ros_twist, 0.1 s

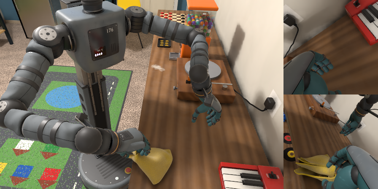R 456 -111 131, 0 14 -99, 2 99 14, 27, tips 15 24 124, 22 68 126, 4 65 125, -13 66 122, -27 72 109. L 503 193 108, -15 -20 -97, -57 -78 25, 53, tips 15 -13 125, 21 -81 125, 4 -81 125, -12 -81 122, -28 -83 110. Camera 773 -328 697, -60 48 -65, 62 78 1

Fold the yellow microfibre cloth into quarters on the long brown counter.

right_twist: {linear: {x: 0.001, y: 0.012, z: 0.002}, angular: {x: 0.00, y: 0.00, z: 0.00}}
right_gripper: {position: 0.018}
right_thumb: {thumb_x: 0.000, thumb_y: 0.016, thumb_z: 0.000}
right_index: {index_x: 0.000, index_y: 0.000, index_z: 0.000}
right_middle: {middle_x: 0.001, middle_y: -0.011, middle_z: -0.001}
right_ring: {ring_x: 0.000, ring_y: -0.018, ring_z: 0.000}
right_little: {little_x: 0.000, little_y: -0.017, little_z: 0.000}
left_twist: {linear: {x: 0.000, y: 0.000, z: 0.000}, angular: {x: 0.00, y: 0.00, z: 0.00}}
left_gripper: {position: 0.053}
left_thumb: {thumb_x: 0.000, thumb_y: 0.000, thumb_z: 0.000}
left_index: {index_x: 0.000, index_y: 0.000, index_z: 0.000}
left_middle: {middle_x: 0.000, middle_y: 0.000, middle_z: 0.000}
left_ring: {ring_x: 0.000, ring_y: 0.000, ring_z: 0.000}
left_little: {little_x: 0.000, little_y: 0.000, little_z: 0.000}
